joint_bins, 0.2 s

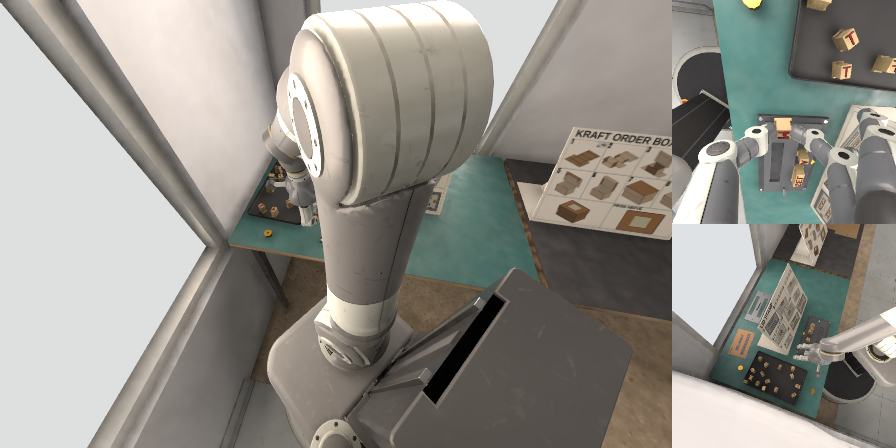R joints -13 -2 -32 132 -28 58 25, 379 -158 91, -5 -14 -99, 62 -78 8, 15, tips 0 -21 176, 30 103 173, 0 17 178, -30 99 175. Torso joints 618. Base. Head -42 54. Camera -7 107 678, 43 -40 -81, -68 -74 0

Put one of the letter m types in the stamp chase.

132 116 126 142 118 124 137 0 128 128 128 128 129 127 128 128 128 128 127 128 128 128 128 128 128 128
